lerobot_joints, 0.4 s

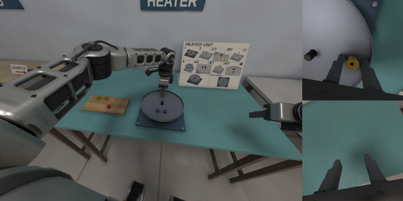R joints 58 77 -56 128 -119 72 47, 450 -299 955, 57 4 -82, 7 -100 0, 45. L joints 91 11 -104 53 -81 80 138, 573 89 877, 0 0 -100, 99 12 0, 34. Torso joints 378. Base. Head 17 44. Camera 119 24 1254, 69 21 -70, 29 -96 0
{"right_j1.pos": 57.6, "right_j2.pos": 76.9, "right_j3.pos": -55.7, "right_j4.pos": 127.7, "right_j5.pos": -118.9, "right_j6.pos": 71.7, "right_j7.pos": 47.4, "right_grip.pos": 41, "left_j1.pos": 91.2, "left_j2.pos": 11.1, "left_j3.pos": -103.7, "left_j4.pos": 52.9, "left_j5.pos": -80.8, "left_j6.pos": 80.1, "left_j7.pos": 137.7, "left_grip.pos": 30, "t1.pos": 377.7, "forward.pos": 0.0, "left.pos": 0.0, "turn_left.pos": 0.0, "pan.pos": 16.8, "tilt.pos": 44.1}

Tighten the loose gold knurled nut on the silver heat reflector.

{"right_j1.pos": 57.9, "right_j2.pos": 77.0, "right_j3.pos": -56.1, "right_j4.pos": 127.7, "right_j5.pos": -119.0, "right_j6.pos": 71.5, "right_j7.pos": 47.5, "right_grip.pos": 42, "left_j1.pos": 92.0, "left_j2.pos": 10.9, "left_j3.pos": -105.6, "left_j4.pos": 52.9, "left_j5.pos": -79.1, "left_j6.pos": 79.2, "left_j7.pos": 147.9, "left_grip.pos": 30, "t1.pos": 378.3, "forward.pos": 0.1, "left.pos": 0.0, "turn_left.pos": 0.0, "pan.pos": 16.7, "tilt.pos": 44.1}
